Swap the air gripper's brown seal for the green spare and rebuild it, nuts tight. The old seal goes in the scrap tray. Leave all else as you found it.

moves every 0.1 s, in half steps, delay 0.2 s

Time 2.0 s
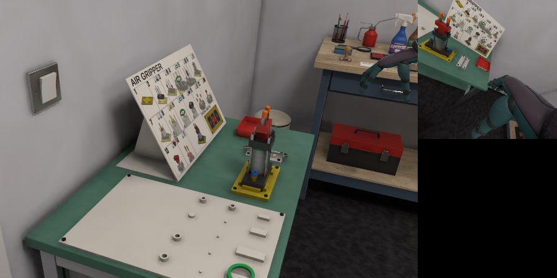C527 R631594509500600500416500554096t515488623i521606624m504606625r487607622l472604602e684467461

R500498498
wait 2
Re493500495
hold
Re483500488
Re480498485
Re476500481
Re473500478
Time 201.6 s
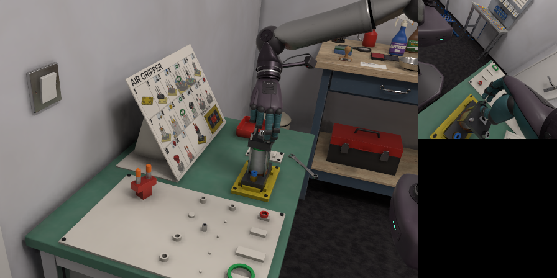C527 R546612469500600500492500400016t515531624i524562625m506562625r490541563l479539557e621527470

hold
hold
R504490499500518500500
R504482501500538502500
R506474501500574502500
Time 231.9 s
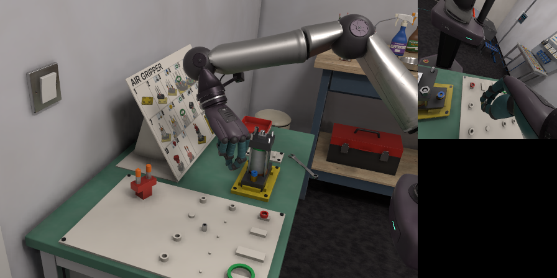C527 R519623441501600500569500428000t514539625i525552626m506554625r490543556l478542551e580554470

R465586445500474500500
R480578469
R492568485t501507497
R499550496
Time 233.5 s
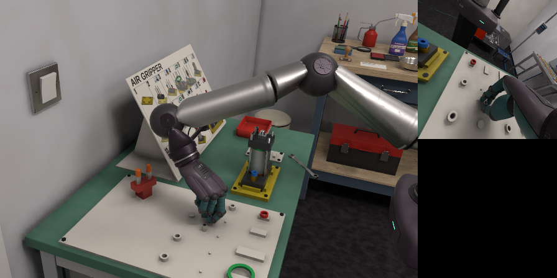C527 R510646429500600500582500443004t514536624i525554626m506556625r490543556l478542551e567569461

Rt500497500i499507499m500505500r500498506l501498506
Ri499500499m500500501r500499503l500500503
Rr500500502l500500503
Rr500500502l500500502
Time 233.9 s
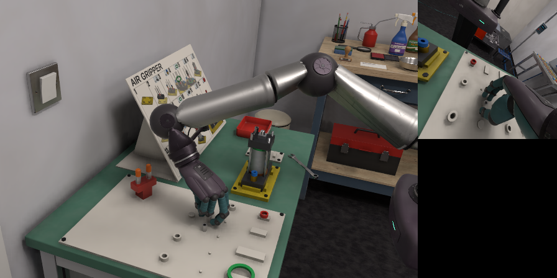C527 R510646429500600500582500443022t515529624i524566625m506565625r490540561l479540555e567569462

hold
Rr500500502
Rr500500502l500500501
Rr500500502
Rr500500502
Rl501499501
hold
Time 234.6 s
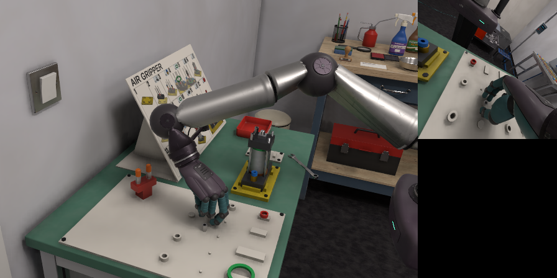C527 R510646429500600500582500443020t515530624i524565625m506564626r490540566l479539560e567569462

hold
R504498502
hold
hold
R502498502
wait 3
R502478502t501502500m500498499
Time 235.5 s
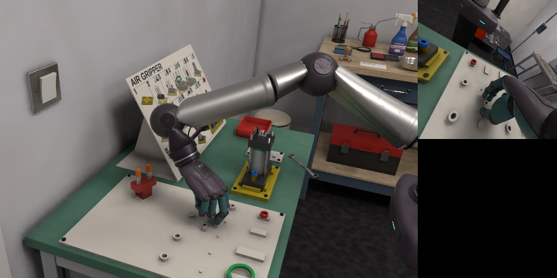C527 R510646429500600500582500443020t515530624i524565625m506564626r490540566l479539560e567569462

R503452504500504500500t501506499i499498500m500496499r500500498l500500499
R510418517500530502500t500501500i499500500m500498499r499500500l500501500
R522390535500560502500t500504499i500498500m500497499r500500499l500500499
R533368555500590500500t500499500i501500500m501500500r500500501l500500501
R543360570500612500500t500504499i500498500m500498500r500500499l500500499
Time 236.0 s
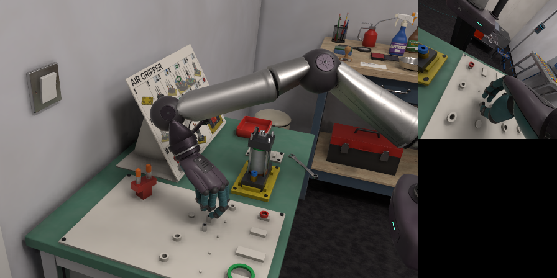C527 R511638431500600500578500437015t515533624i523564625m506561625r490540565l479539559e572562465

R552374585498624500500t501507498i499497499m500497499r500500497l500500497
R560394598498632500500t500499500i499500500m500501500r500500501l501500500
R567414609498634500500t500502500i500498500m500499500r500501500l501500500
R570428612498636500500t499496502i501502501m500502501r500500502l500500502
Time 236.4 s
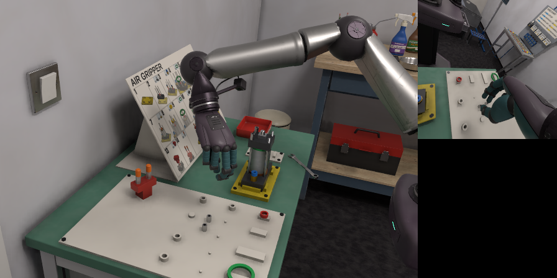C527 R517617442499600501529501404008t516538623i523561625m506559624r490540564l479539557e595543474

R566444599498636500500t500502500i500499500m500498500r500500499l499500500
R556460582498636500500t500496501i501500500m500502501r500500501l500500501
R543476558500636500500i500499500
R531488540500634500500
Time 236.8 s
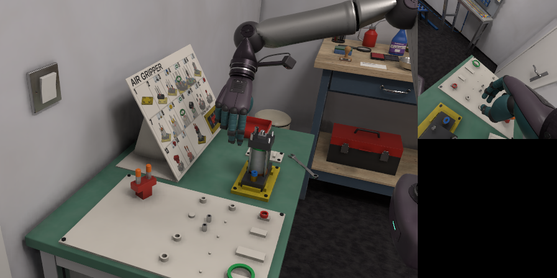C527 R527606458500600500456500410010t515536624i523562625m506559625r490540565l478539559e621526467

R527496528500634500500
R523500523500632502500
R520500519502618502500
R516500516502602502500
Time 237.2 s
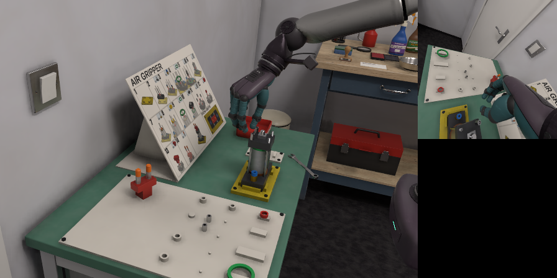C527 R532604465501600500407501464014t515532624i524561625m506561626r490540566l479539560e633517447

R512500514502590502500
R508500513502584502500
R506502513502580502500e502498468
R504502513502578502500
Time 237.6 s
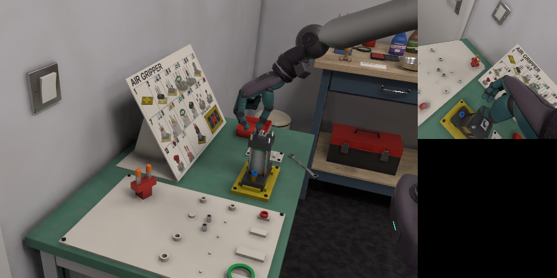C527 R535605468501600500402501521014t515532624i524561625m506561626r490540566l479539560e637515436

R506504513500580500500
R506504517502590500500
R505504521502592500500
R504504519504582502500
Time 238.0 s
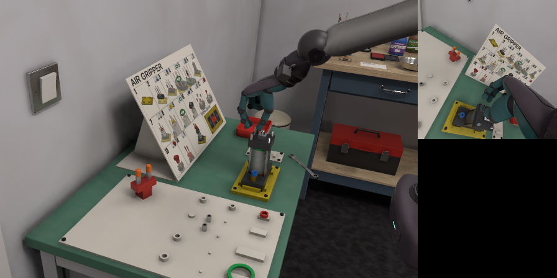C527 R536606469501600499420501560014t515532624i524561625m506561626r490540566l479539560e636515434

R504502517504564502500
hold
R503500506502520500500
hold
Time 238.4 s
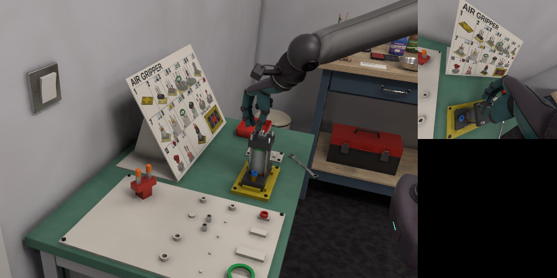C527 R537607472500600500452500588014t515532624i524561625m506561626r490540566l479539560e631516435

hold
hold
hold
hold
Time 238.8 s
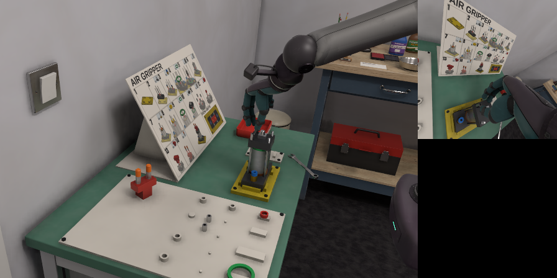C527 R537607473500600500457499590014t515532624i524561625m506561626r490540566l479539560e630516435

R502514498
R502528498498500498500
R502536498
R500534498
R502524498
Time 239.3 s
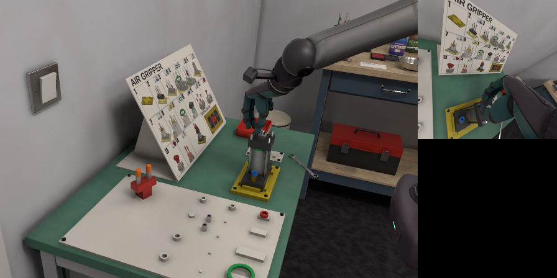C527 R537610472501600500457500590014t515532624i524561625m506561626r490540566l479539560e628516436

hold
hold
hold
hold
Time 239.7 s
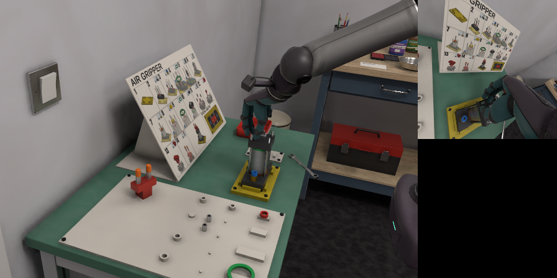C527 R537613472501600500457501590014t515532624i524561625m506561626r490540566l479539560e626516436

Rt500505500i500496500m500495500
hold
Rt500505500i500495500m500494500
Rt500505500i500495500m500494500
Rt500504500i500495500m500494500
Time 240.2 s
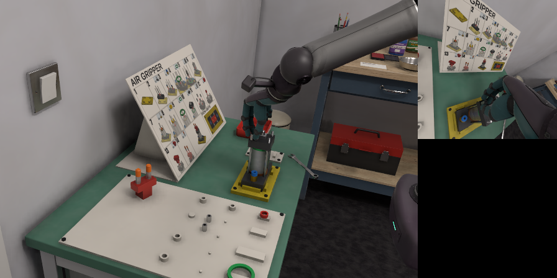C527 R537613472501600500457501590006t515537624i524558625m506557626r490540566l479539560e626516436

Rt500501500i500499500m500498499
Rt500506498i499498499m500498498r500500499l500500499
R502500500t501510496i499496498m500496497r500500497l500500497
R502500500500496502500t501511496m500495497
R502498502500478502500t501512496i499494498m499493497r500500497l501500497
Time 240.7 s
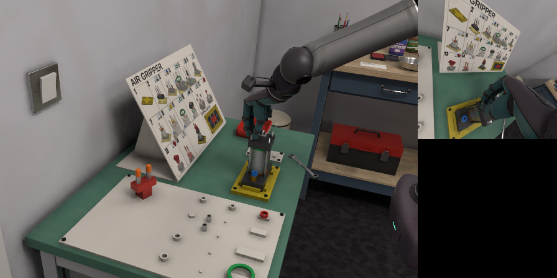C527 R537613472501600500457501590002t515539624i524556626m506555626r490540565l479539559e626516436

R499498504500458502500r500500497l501501498
R499498504502446502500l501501498
R501498504502442502500m500495498r500500497l500500498
R502498502500442502500r500500497l500500498
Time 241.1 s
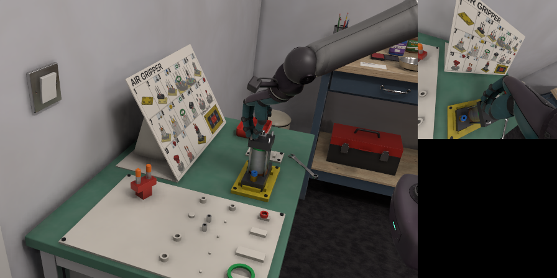C527 R536613472500600500442500581000t516539624i524554625m505553625r490540561l479540555e629516436

R502498502500444500500
R502498502500444500500r500501497l500501498
R500498502500444502500
R500498502500444502500
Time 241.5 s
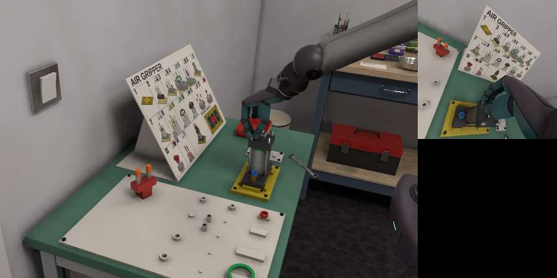C527 R537613472501600500420501559000t516539624i524554625m506553625r490540558l479540553e633515436

R500498502502444502500r499501499l500501499
R500498502502444502500
R500498502502444502500
R500498502500442502500t500511496r500502499
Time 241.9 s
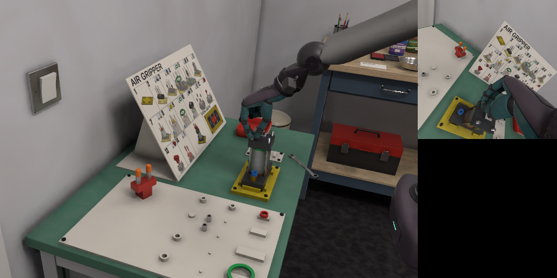C527 R537613472500600500405500533000t516539624i524554625m506553625r490542557l478541551e634516439

R500498502500442502500e501508555
R500498502500440502500
R500498502500436502500
R500498502500428500500
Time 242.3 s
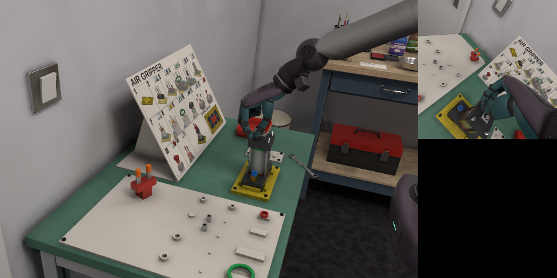C527 R537613473500600500400500502000t516539624i524554625m506553625r490543556l478542551e634516446

R500498500500418500500
R500500500500402500500
R500500500500386500500
R500498500500370500500
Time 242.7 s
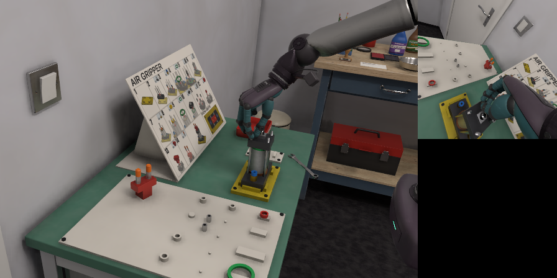C527 R536613473500600501408500460000t516539624i524554625m506553625r490543556l478542551e633520459

R500500500500360500500t497512496m500497498
R500500500498354500500
R502500500500350498500
R500502500500348498500t492510496i498494497m500499499
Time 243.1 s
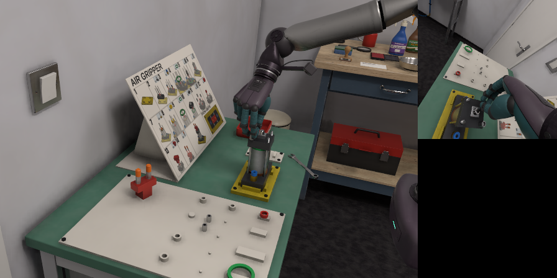C527 R536613473499600501458500409000t520540624i524555625m506551624r490543556l478542551e625531478

R500500498500356498500t495508497i499495498m500498499
R500500498501394496500t499503499i500499499m500499499
Rt502499500i500502501m500500499
Rt502497500i500504501m500502500
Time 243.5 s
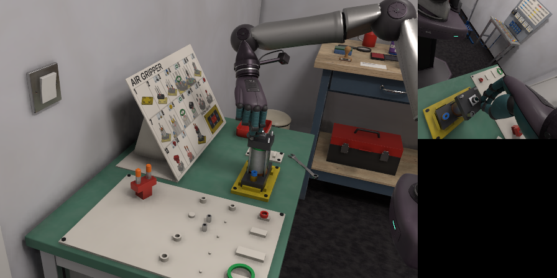C527 R536613473498600499532500405000t517539624i524555625m506553625r490543556l478542551e609543486

Rt501495500i500505500m500504500
R502502498502496498500t498493500i500506500m500508501r500498503l500499501
Rt497495500i500504499r500499503l501498505
R502500500t497498500i499501500r500498507l500499504
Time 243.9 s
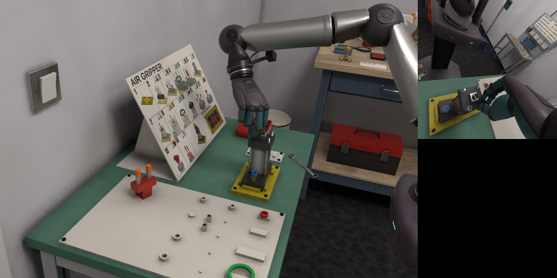C527 R536613473500600500543500410010t519534624i524560626m506557625r490543556l478542551e606545486

Rr500499503l500499503
Rr500500502l500500502
Rt499500500r500500502
Rl500500502
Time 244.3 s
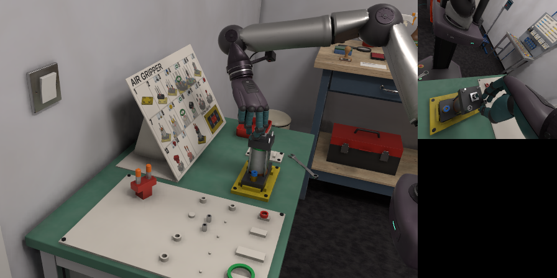C527 R536613473500600500543500410015t516532624i523561626m506562626r490541562l478540556e606545486

hold
Rr500500502l500500502
hold
Rr500500502l501500501
Rr500499501
R502500498r500499501l501499501
R502500496
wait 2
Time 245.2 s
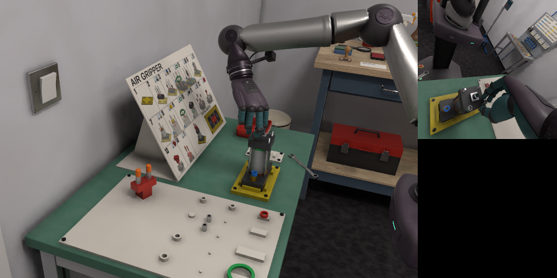C527 R536613473500600500543500410015t515532624i523561626m506562626r490540566l479539560e606545486

hold
hold
R502488500500518500500
R504478501500542500500
R506472501500580500500
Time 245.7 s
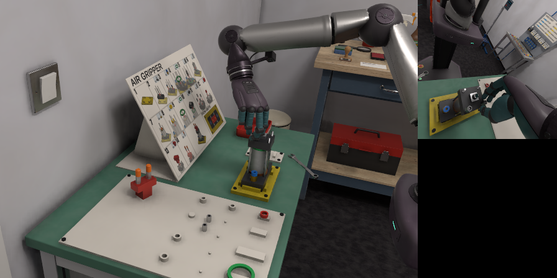C527 R536613473500600500541500409015t515532624i523561626m506562626r490540566l479539560e606544486

R506472501500612500500
R504480501500634500500
R502488498498646502500
R502494498498650502500
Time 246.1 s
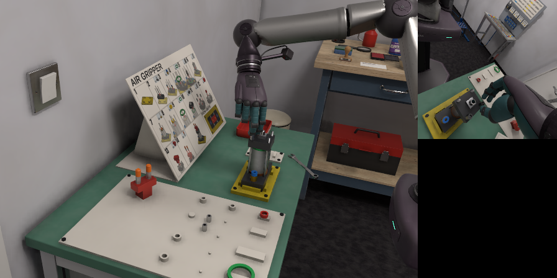C527 R536609473500600501491501400015t515532624i523561626m506562626r490540566l479539560e618535482

R504498501498652502500
R504500501500650502500
R504500502500644502500
R504500502500630502500
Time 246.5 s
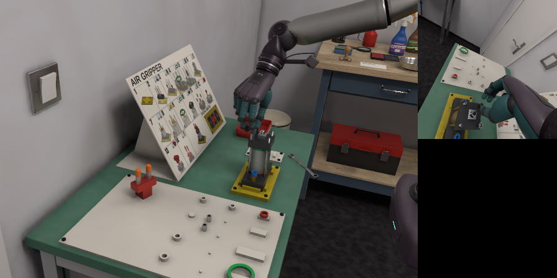C527 R536608472501600500421501439015t515532624i523561626m506562626r490540566l479539560e632522465

R504498501502614502500
R504498501502602502500
R502496498502590502500
R502496498502580502500
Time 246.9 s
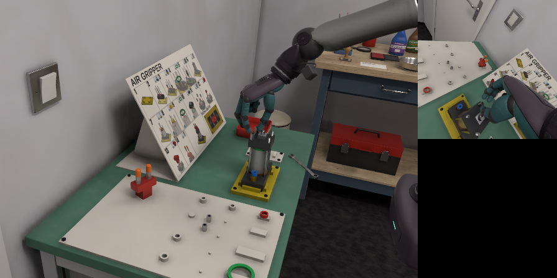C527 R537609473501600500400501501015t515532624i523561626m506562626r490540566l479539560e635516445

R500496498502576502500
R500498498500574502500e495498463
R498502500500574502500
R500506500500574502500e479502477
